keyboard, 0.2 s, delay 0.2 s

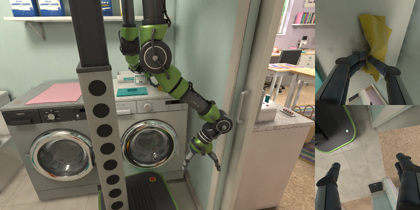R 180 551 564, 8 100 0, 100 -8 -2, 126, tips 0 -75 146, 12 74 147, -12 74 147. L -5 398 1283, 51 86 5, 86 -51 5, 0, tips 0 7 146, 12 -7 148, -12 -6 147. Base. Camera 1282, -1 41 91, 100 2 0

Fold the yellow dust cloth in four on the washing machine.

L> r1 w1
